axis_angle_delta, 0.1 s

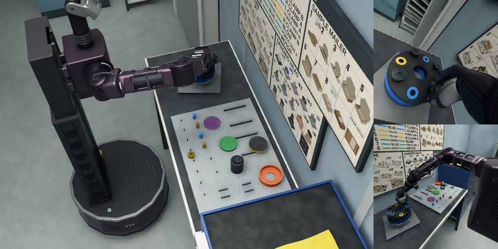R 538 29 116, -1 1 -100, 57 82 0, 18, tips 13 24 104, 20 55 105, 5 55 105, -8 33 53, -17 33 48. Base. Camera 129 -1400 1577, 12 61 -78, 96 -28 -7

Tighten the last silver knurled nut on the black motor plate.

position: 0.0 0.0 -0.1; rotation: -0.05 0.01 -1.00 10.5; gripper: 0.4; thumb: 0.2 1.6 -0.5; index: -0.1 -1.0 -0.3; middle: 0.0 -0.9 -0.3; ring: 0.0 0.0 -0.2; little: 0.0 0.0 -0.2
base: 0.0 0.0 0.0
